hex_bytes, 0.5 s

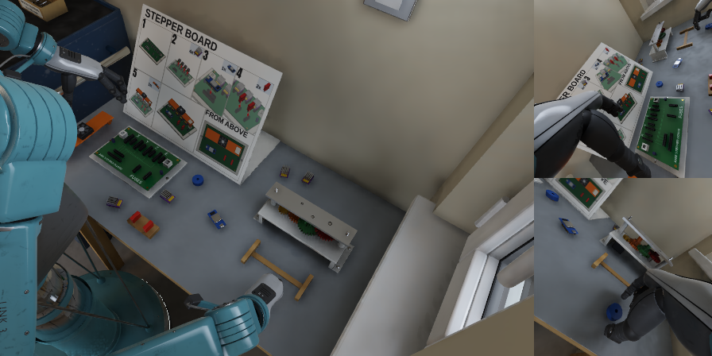R 42 762 225, 0 100 0, 63 0 78, 35, tips 15 13 125, 15 83 126, 6 44 74. L -346 606 625, 0 100 0, -95 0 -31, 96, tips 15 12 123, 21 -106 124, 4 -106 125. Base. Camera 786, 6 81 58, 100 -7 0

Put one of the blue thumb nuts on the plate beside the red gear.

7F580784C800800800B7A7FF80A7FA8007C77F8800800800800800800800800800000800800800800800800800800800800800800
